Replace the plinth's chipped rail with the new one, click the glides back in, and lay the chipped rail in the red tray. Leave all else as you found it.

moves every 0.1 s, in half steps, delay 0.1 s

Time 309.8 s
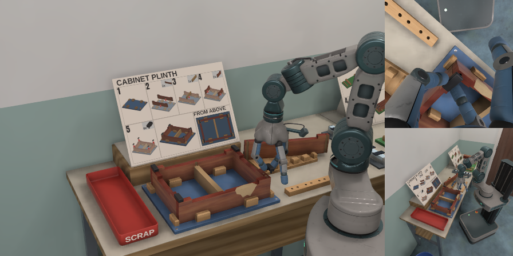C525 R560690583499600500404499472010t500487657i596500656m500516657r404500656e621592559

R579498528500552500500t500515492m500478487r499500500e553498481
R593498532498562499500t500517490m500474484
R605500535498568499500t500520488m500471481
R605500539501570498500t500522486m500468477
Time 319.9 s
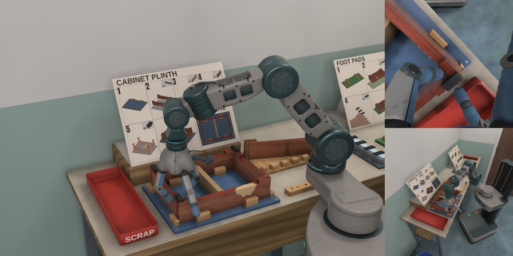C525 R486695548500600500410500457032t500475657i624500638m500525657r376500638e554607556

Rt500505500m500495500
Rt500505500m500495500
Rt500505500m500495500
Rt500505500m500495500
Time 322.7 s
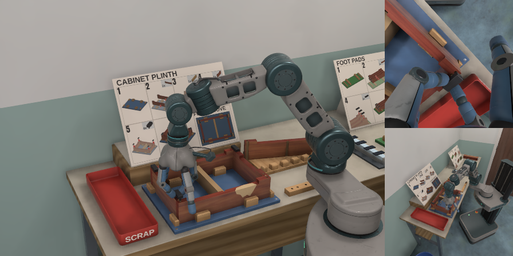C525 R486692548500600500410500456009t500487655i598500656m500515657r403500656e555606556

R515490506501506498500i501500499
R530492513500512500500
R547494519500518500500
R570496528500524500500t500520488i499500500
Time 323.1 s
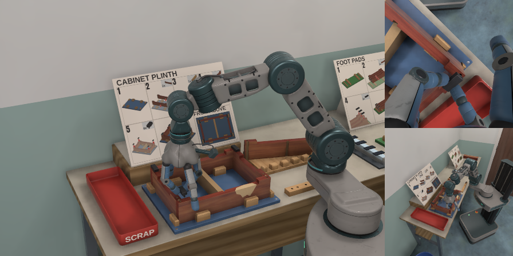C525 R492690551500600500407500464009t500487655i599500655m500515657r403500655e560604558

R586498535500530500500
R603498543500538500500
R616500548501542498500
R624500550499544497500
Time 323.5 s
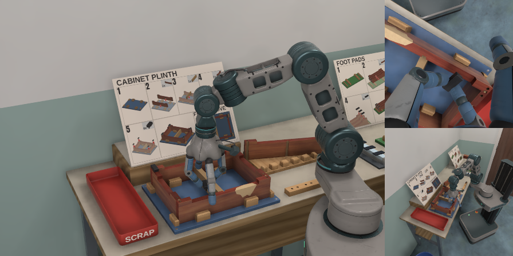C525 R512690560500600501401500489009t500487656i597500656m500515657r403500655e579597562

R624500553498546499500
R624498553498546499500
R626498550499546497500
R625500549499546497500
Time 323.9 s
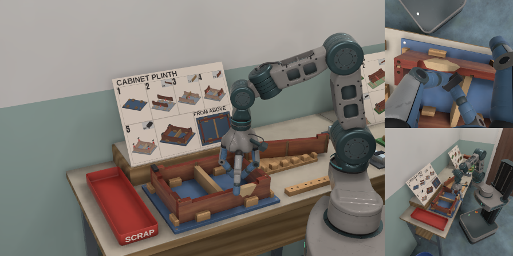C525 R539690571500600500403500523009t500487656i597500656m500515657r403500655e603593563

R622500549499546497500
R623500552501546498500
R625498551501546498500
R625498551499546497500
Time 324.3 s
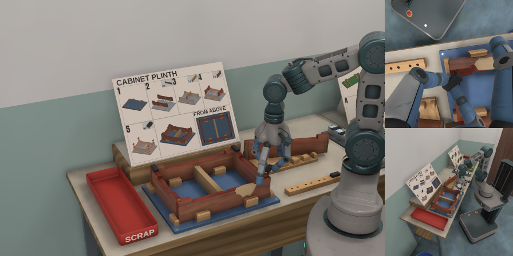C525 R565690582500600500416500554009t500487656i597500656m500515657r403500655e625592558

R622498549499544497500
R614500547501542498500
R604502541501538498500
R590508537501532498500m500462469
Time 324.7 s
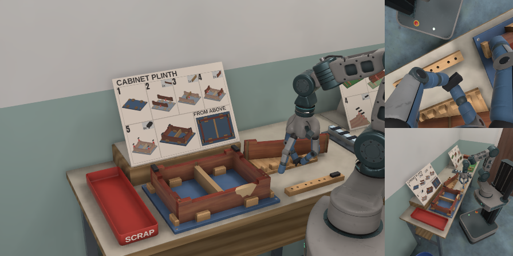C525 R586690591500600500434500575009t500487656i597500656m500515657r403500655e635592551

R577514532501528498500
R565524527501524498500
R554532523500522500500
R543540518500516500500
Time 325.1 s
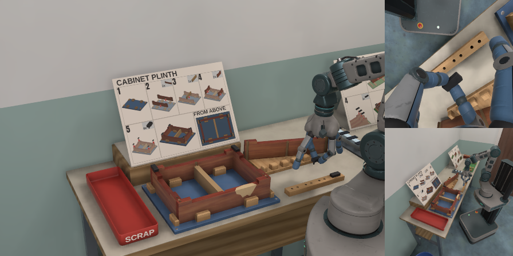C525 R603695598500600500452500588009t500486656i597500656m500514657r403500655e638592547

R531548514501512498500e494500529
R519548507
R511544502500504500500
R501532503
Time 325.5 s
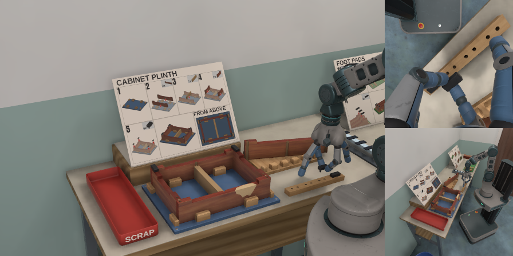C525 R608704600501600499457501590009t500486656i597500656m500514656r403500655e635593554

R501524503
R503514499
R500510500
R497508501
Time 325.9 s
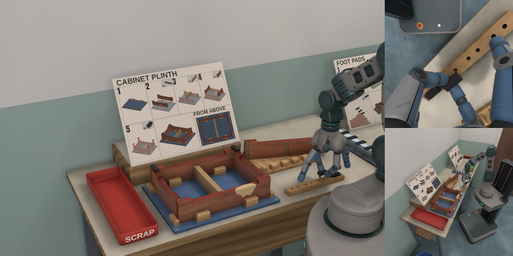C525 R608708601500600499457501590009t500486656i597500656m500514656r403500655e634593556

hold
R500502500
hold
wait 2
R501502498503500499500
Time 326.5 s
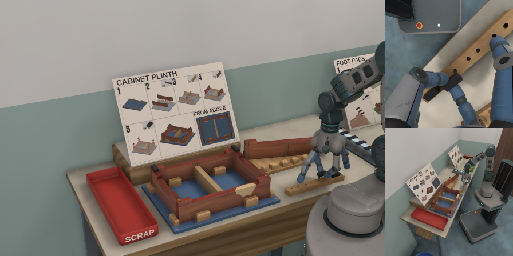C525 R608709601500600499457501590009t500486656i597500656m500514656r403500655e634593557

R500506496506498501500
R501506494
R502506497503500502500
R500506500
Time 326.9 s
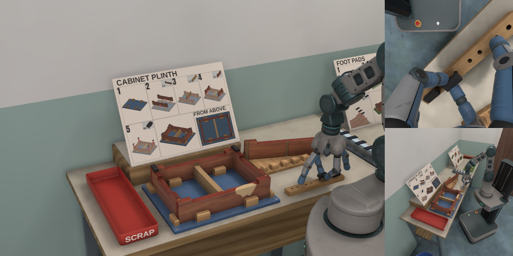C525 R608710600499600503457497590009t500486656i597500656m500514656r403500655e634593556

R500506500500500500500
R498504499
R500504500
R500504500
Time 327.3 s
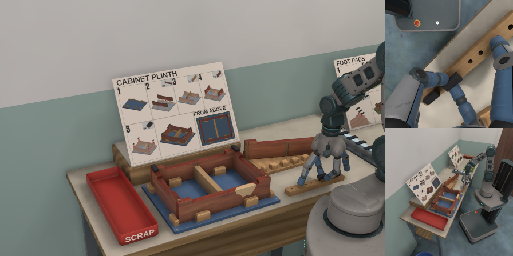C525 R608711600499600503457497590009t500486656i597500656m500514656r403500655e634593556

R500504500
hold
R500502500
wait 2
Rt500511495m500479487
Rt500501500m500501500
Rt500498500m500502500
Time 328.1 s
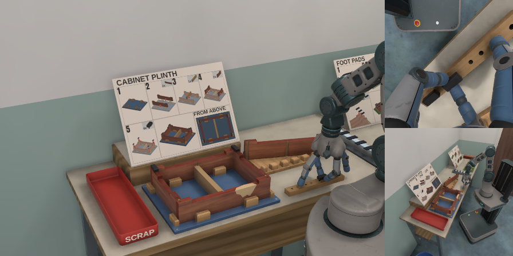C525 R608712600499600503457497590010t500486656i597500656m500515657r403500655e633593557

Rt500496500m500503500
Rt500489500i508500496m500508499r492500496
Rt500489501i517500490m500509500r486500492
Rt500493501i518500489m500507500r481500489
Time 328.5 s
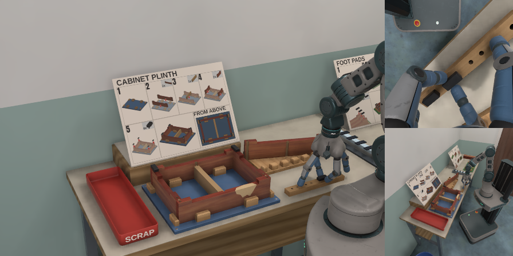C525 R608712600499600502457498590024t500479656i601500654m500521657r399500654e633593557

Ri517500489r484500489
R500494500i512500491r487500490
R500482500i508500494
R498466499r495500496
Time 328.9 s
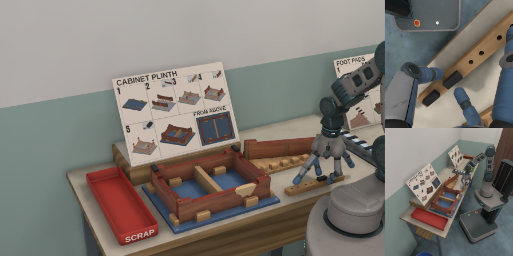C525 R608711600499600503457497590033t500474657i621500641m500526657r380500641e634593556

R497448498i502500498
R490440494500502500500
R480440490500506500500i501500499
R468446488498508499500
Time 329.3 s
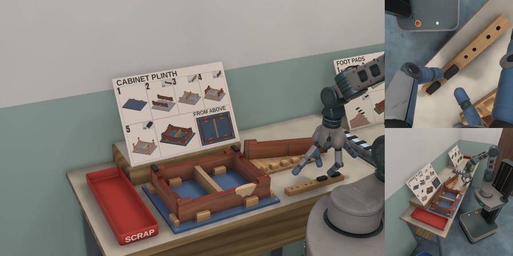C525 R607702600499600503457497590034t500474657i623500639m500526657r376500638e638592549

R456454483498510499500
R448466478498514499500
R439474473499516502500
R428484469499518502500
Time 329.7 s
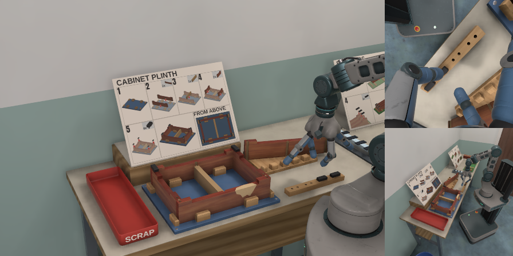C525 R598691595500600503466497594034t500474657i624500639m500526657r376500638e640592546

R418492463497520501500
R403498459497524501500e458502531
R388500454497528501500
R378500446499530502500
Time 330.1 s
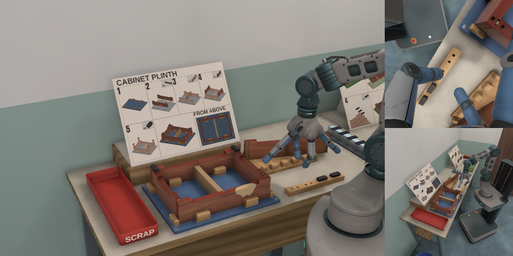C525 R582690588500600502479498598034t500474657i624500639m500526657r376500638e635592551

R374500446499530502500
R374500446499532502500
R375500444499532502500
R382500448499530502500
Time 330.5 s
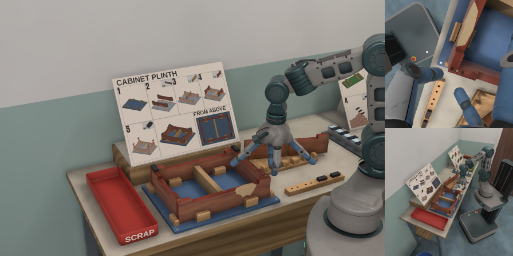C525 R553689575501600502505498600034t500474657i624500638m500526657r376500638e613594559

R392500454498528503500
R407500461498524503500
R422502467499520502500
R439504473499514502500
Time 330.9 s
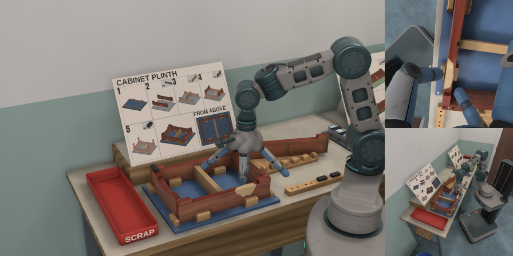C525 R532689565501600501524499597034t500474657i624500638m500526657r376500638e596597561

R456502481499510502500
R469502486499508502500
R477504491499506502500
R486504496e493510496
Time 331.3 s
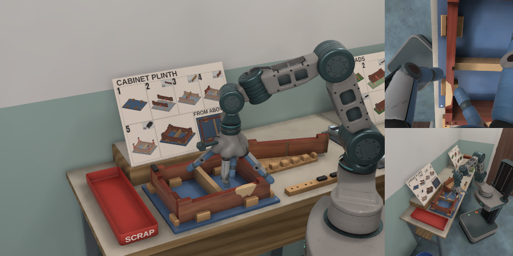C525 R524690561501600500531500595034t500474657i624500638m500526657r376500638e590598561

R494504499
R501506498
R500508500
hold
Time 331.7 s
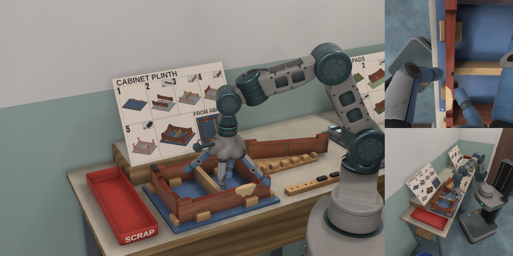C525 R522691560500600500532500595034t500474657i624500638m500526657r376500638e589600560

hold
hold
Rt500496502i499500501m500503502r501500501
Rt500480506i492500507m500519506r508500507
Rt500458506i481500514m500543506r519500514
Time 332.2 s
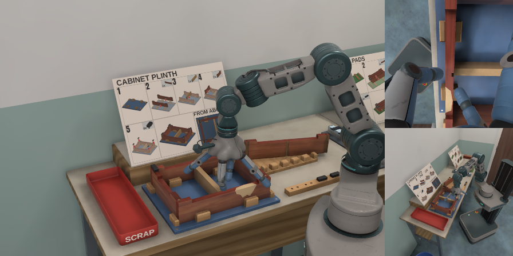C525 R522692560500600500532500595038t500471659i623500639m500528658r377500639e589600560

Rt500445499i474500516m500557500r526500516
Rt500457495i477500513m500549495r523500513
Rt500474494
hold
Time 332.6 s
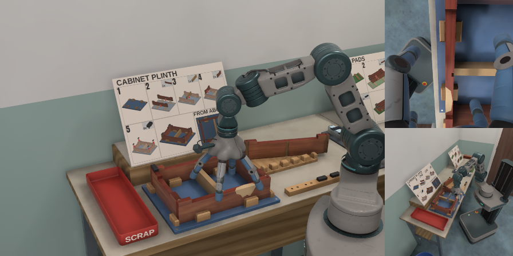C525 R522692560500600500532500595144t500417661i600500655m500581662r400500655e589600560

Ri498500501
Rr501500500
R500508500500502500500t500511500i488500500m500489500r512500500
R500524500r512500500
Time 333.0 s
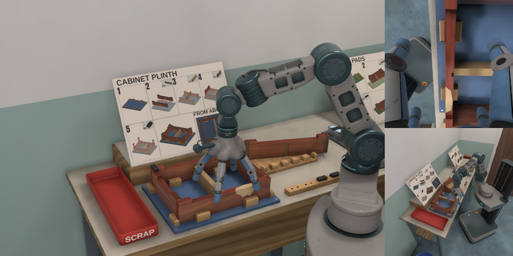C525 R522692560500600500533500594160t500410658i591500658m500591658r409500658e589600560

R499534502t500510499i490500499m500490499r511500499
R499536502t500510499i490500499m500491499r510500499
R499532502t500511499i489500499m500490499r511500499
R500524500t500511500i488500500m500489500r512500500
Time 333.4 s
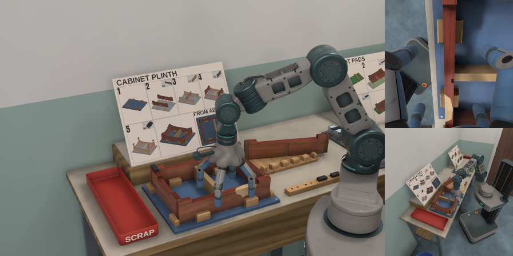C525 R522699561500600500533500594136t500424658i578500658m500578658r423500657e587601560

R500516500t500512500i488500500m500489500r512500500
R500510500t500513500i488500500m500489500r513500500
R500506500502502501500t500512500i488500500m500489500r512500500
R500506500t500512500i488500500m500489500r512500500
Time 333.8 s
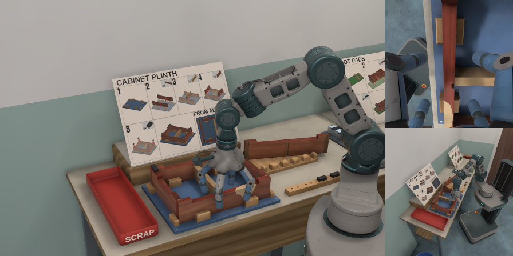C525 R522702561500600500533500594107t500439657i564500657m500565658r437500657e585602560

R500504500500500500500t500512500i488500500m500489500r512500500
Rt500512500i488500500m500488500r512500500
Rt500512500i488500500m500488500r512500500
Rt500505500i488500500m500488500r512500500
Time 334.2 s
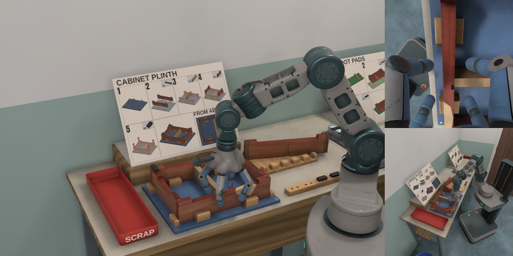C525 R522703561500600500534500594075t500456658i548500658m500550658r453500657e585602560

Rt500505500i495500500m500488500r505500500
Rt500503500i495500500m500494500r505500500
Rt500501500i498500500m500498500r502500500
Rt500507498i488500497m500490497r512500497
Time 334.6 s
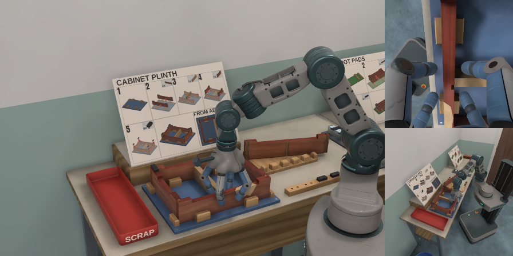C525 R522703561500600500534500594061t500461657i541500658m500540658r460500657e585602560

Rt500505500i495500500m500494500r505500500
Ri496500500m500495500r504500500
Rt500503501i498500501m500497501r502500501
Rt500504500i496500500m500496500r503500500
Rt500505500i496500500m500495500r504500500
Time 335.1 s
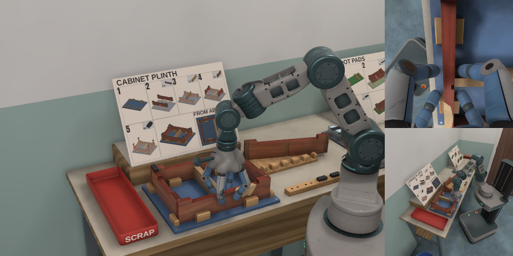C525 R522703561500600500534500594047t500467657i534500657m500533657r467500657e585602560

Rt500505500i496500500m500495500r504500500
Rt500505500i496500500m500495500
Rt500505500i496500500m500495500r504500500
Rt500505500i496500500m500495500r504500500
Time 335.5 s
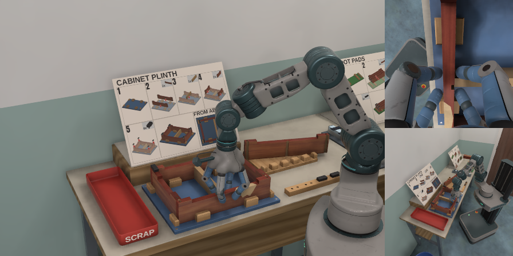C525 R522703561500600500534500594036t500473657i529500657m500528657r471500657e585602560

Rt500505500i496500500m500495500
Rt500499500i496500501m500499500r504500501
R500498500t500499500i496500501r504500501
R500488500i501500500m500500499r504500500
R500474500t500509497i489500495m500487495r510500495
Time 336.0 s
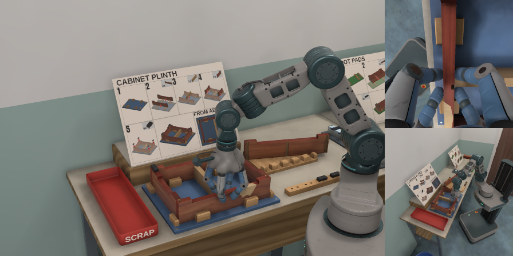C525 R522702561500600500534500594031t500475658i525500658m500525658r476500658e585602560

R499454502t500519491i474500486m500472486r525500486
R499436502t500523487i467500479m500465479r532500479
R498416499t500524486i466500477m500464476r534500477
R498402499t500524486i465500477m500463475r535500476
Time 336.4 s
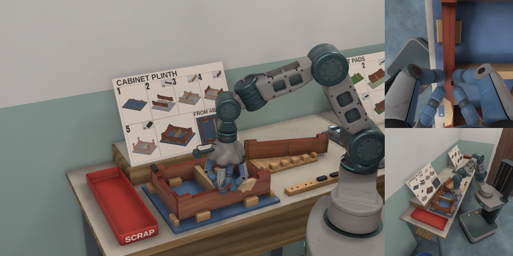C525 R522694561500600500533500594024t500479656i522500657m500522657r479500657e588600560

R494402499500496500500t500520488i469500479m500469478r530500479
R486414501501492503500
R474438501501486505500
R461460503505480508500
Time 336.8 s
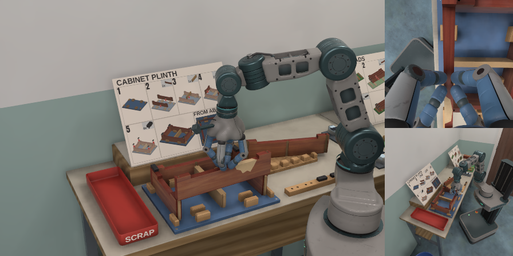C525 R520674561499600500531500595016t500482655i518500655m500517655r482500655e592597561

R444482504504470512500
R427496505507462516500e466514498
R407502507508450521500e456520499
R391504507511442525500
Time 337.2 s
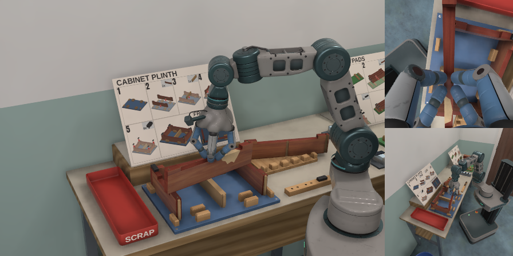C525 R506670562488599503506498600016t500482655i518500655m500517655r482500655e584599561

R378504509509436528500
R374504509510434529500
R376502510510434529500
R378502509510434529500
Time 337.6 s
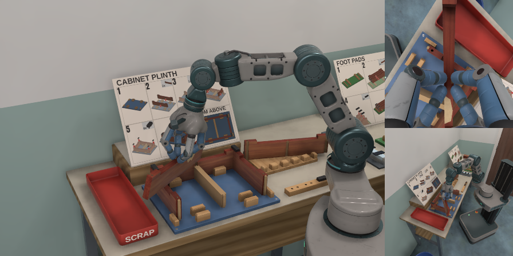C525 R481671563469595499462489592016t500482655i518500655m500517655r482500655e571604564

R380502510509438528500e431546529
R386502511507442527500e427548533
R403500510506450525500e432544532
R419500507506456522500
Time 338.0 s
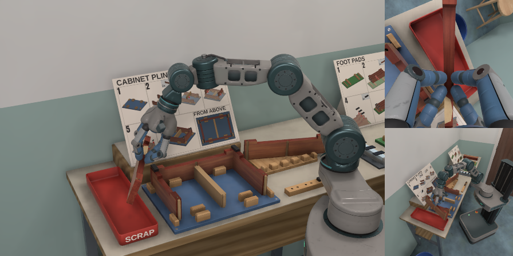C525 R459671564456589489432475569017t500482655i518500655m500518655r482500655e559611568

R437504504506466517500
R447514503503472514500
R459534503503478511500
R469552505502484508500
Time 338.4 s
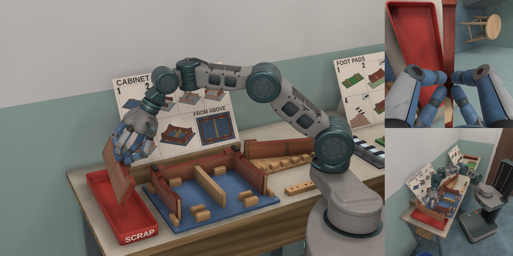C525 R443674565450584478419463546017t500482655i518500655m500518656r482500655e545620573

R481560505501490505500
R489562503500494504500
R495554501
R500540500
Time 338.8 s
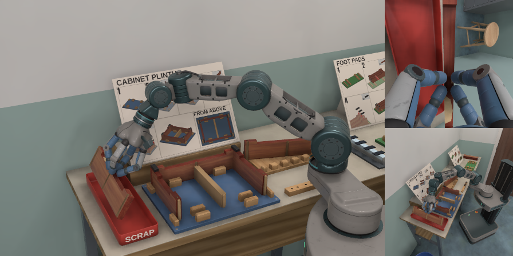C525 R439687565449582475417460540017t500482655i519500655m500518656r482500655e541626575

R501524498
R501518498
R499510502e502510501
R501506503e501510503
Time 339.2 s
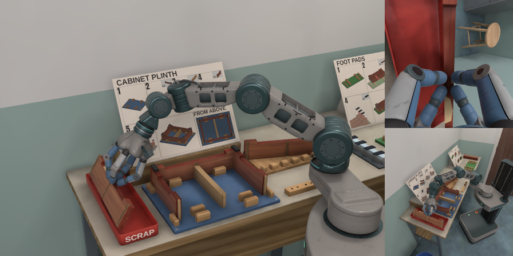C525 R438692565449582475417460540017t500482655i519500655m500518656r482500655e541628575

R502504501
R501502498
hold
hold
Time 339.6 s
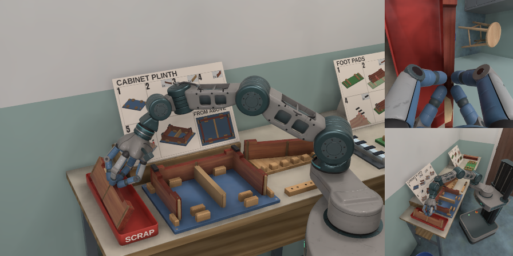C525 R438693565449582475417460540017t500482655i519500655m500518656r482500655e541628575

hold
R502514501
R502532501502498501500
R503542499
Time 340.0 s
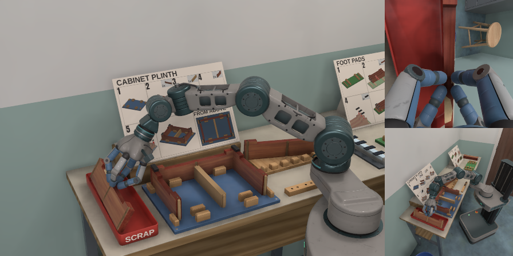C525 R439697565449582475417460539017t500482655i519500655m500518656r482500655e541630575

R503540499501498503500
R503530499
R503522499500498500500
R503516499
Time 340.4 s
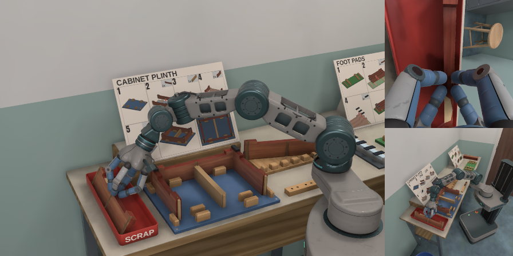C525 R439702565448581475417459538017t500482655i519500655m500518656r482500655e541632575

R500518500
R500520500
hold
R499520497
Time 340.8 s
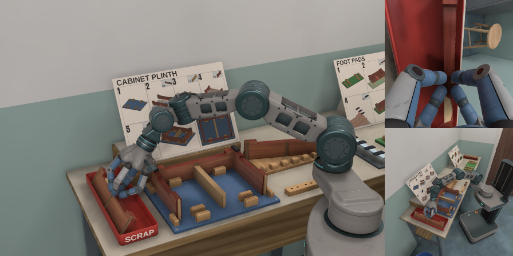C525 R439703565447581474418458538017t500482655i519500655m500518656r482500655e541632576

hold
hold
R497500501500500500500
hold
hold
